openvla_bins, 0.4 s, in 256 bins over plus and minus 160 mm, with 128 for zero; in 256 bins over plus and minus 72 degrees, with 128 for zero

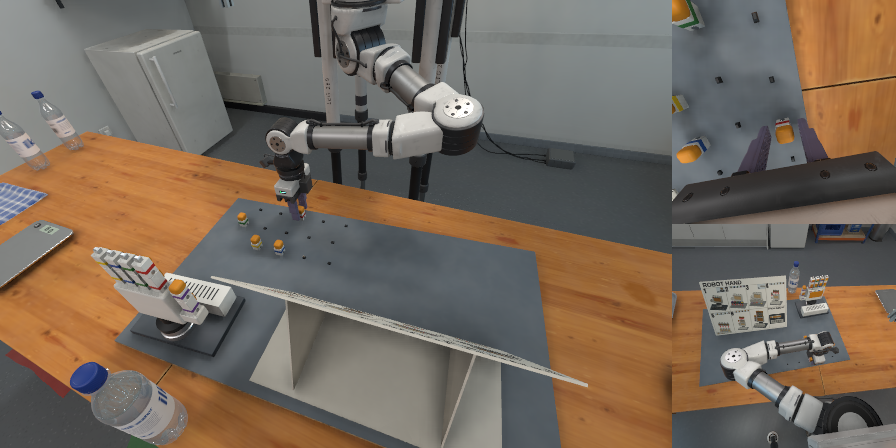R -100 -38 845, 8 71 70, 33 -68 66, 38. Base. Camera 591, -8 -71 -70

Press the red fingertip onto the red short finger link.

128 128 129 128 128 128 1 128 128 128
